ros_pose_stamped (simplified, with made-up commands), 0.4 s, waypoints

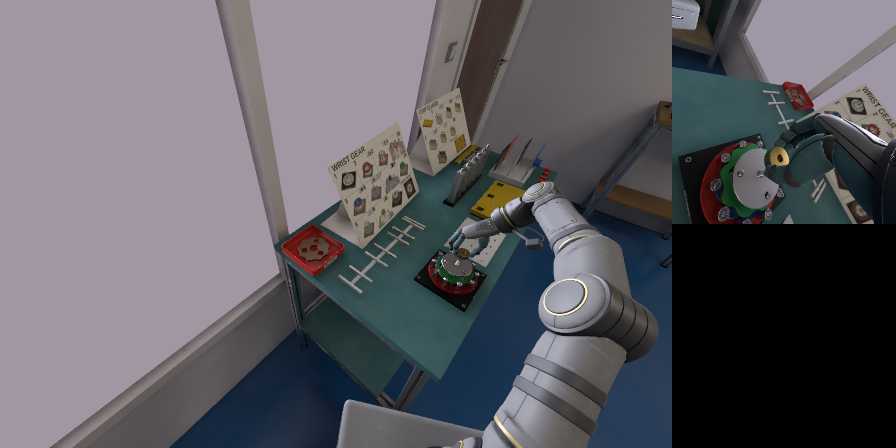R 551 -67 938, -1 0 -100, 5 100 0, 25, tips 13 21 104, 20 58 105, 5 60 105. Base. Camera 22 175 1481, 72 15 -68, 20 -98 0
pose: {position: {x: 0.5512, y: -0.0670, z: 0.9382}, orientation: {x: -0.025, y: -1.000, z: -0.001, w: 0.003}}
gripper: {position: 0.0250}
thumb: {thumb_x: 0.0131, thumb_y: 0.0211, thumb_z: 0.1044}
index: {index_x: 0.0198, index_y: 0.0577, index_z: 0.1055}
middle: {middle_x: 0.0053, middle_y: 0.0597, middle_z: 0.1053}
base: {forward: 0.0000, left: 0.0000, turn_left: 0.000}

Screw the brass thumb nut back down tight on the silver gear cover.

pose: {position: {x: 0.5650, y: -0.0706, z: 0.9120}, orientation: {x: -0.013, y: -1.000, z: 0.001, w: 0.000}}
gripper: {position: 0.0101}
thumb: {thumb_x: 0.0140, thumb_y: 0.0343, thumb_z: 0.1011}
index: {index_x: 0.0189, index_y: 0.0518, index_z: 0.1039}
middle: {middle_x: 0.0052, middle_y: 0.0524, middle_z: 0.1030}
base: {forward: 0.0000, left: 0.0004, turn_left: 0.000}
